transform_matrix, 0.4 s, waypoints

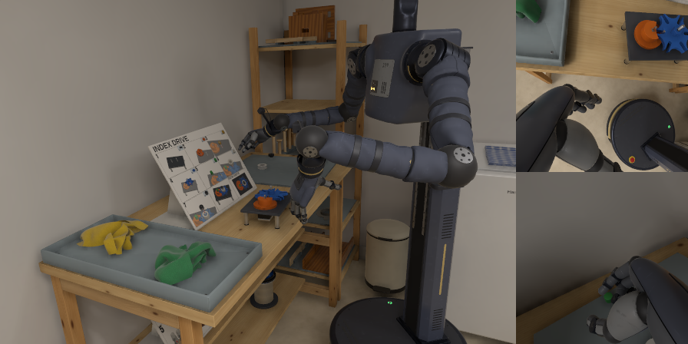R 505 -533 959, 72 15 -68, 19 -98 -1, 19, tips 15 23 124, 15 71 125, 6 43 74, -10 40 66, -21 39 60. L 424 264 999, -68 -35 -64, -73 27 63, 96, tips 15 12 123, 21 -106 124, 4 -106 125, -13 -107 122, -28 -104 102. Base. Camera 749 1161 1375, -17 -94 -30, -98 19 -5
right matrix: 0.664 0.194 0.723 0.505 0.126 -0.981 0.147 -0.533 0.737 -0.006 -0.675 0.959; gripper: 0.019; thumb: 0.015 0.023 0.124; index: 0.015 0.071 0.125; middle: 0.006 0.043 0.074; ring: -0.010 0.040 0.066; little: -0.021 0.039 0.060
left matrix: 0.043 -0.729 -0.683 0.424 -0.898 0.272 -0.347 0.264 0.439 0.629 -0.642 0.999; gripper: 0.096; thumb: 0.015 0.012 0.123; index: 0.021 -0.106 0.124; middle: 0.004 -0.106 0.125; ring: -0.013 -0.107 0.122; little: -0.028 -0.104 0.102
base: 0.000 0.000 0.000

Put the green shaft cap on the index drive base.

right matrix: 0.699 0.107 0.707 0.507 0.074 -0.994 0.077 -0.586 0.711 -0.002 -0.703 0.931; index: 0.015 0.070 0.125; middle: 0.006 0.044 0.074
left matrix: 0.043 -0.729 -0.683 0.424 -0.898 0.272 -0.347 0.264 0.438 0.628 -0.642 0.999
